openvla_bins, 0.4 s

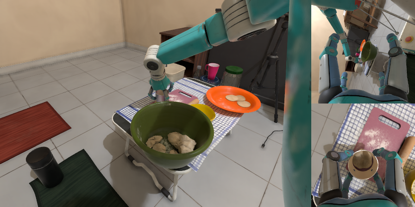R 30 -44 729, 16 52 84, 45 72 -53, 61, tips 0 -37 123, 37 0 123, 0 38 123, -38 0 123. L -240 108 97, 88 -10 47, 36 79 -50, 126, tips 0 73 123, 73 0 123, 0 -73 123, -73 0 123. Head -46 34. Camera 697, 0 -83 -56

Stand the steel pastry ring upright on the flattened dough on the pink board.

128 134 131 128 128 128 94 128 128 128 128 128 128 128 128 128 128 128 128 128 128 128 128 128 128 255 128 128 128 128 128 128 128 128 128 128 128 128 128 128
